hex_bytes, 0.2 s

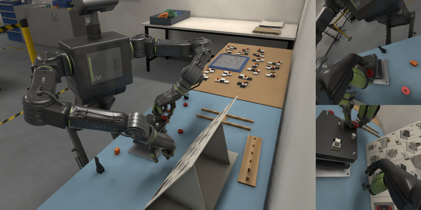R 3 615 677, 0 100 0, 85 0 52, 31, tips 15 24 125, 24 70 125, 6 69 125, -10 40 66, -21 39 59. L 19 541 849, 0 100 0, 100 0 -3, 20, tips 16 -30 124, 24 -65 125, 6 -65 125, -10 -43 56, -22 -42 51. Base. Camera 673, -1 50 87, 100 2 0

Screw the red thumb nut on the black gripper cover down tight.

800800800800800800ADD800800800800800800800800800800800800800800800803804801800800800B6D80381E8018037E98008007EA801800800800800800800800800800
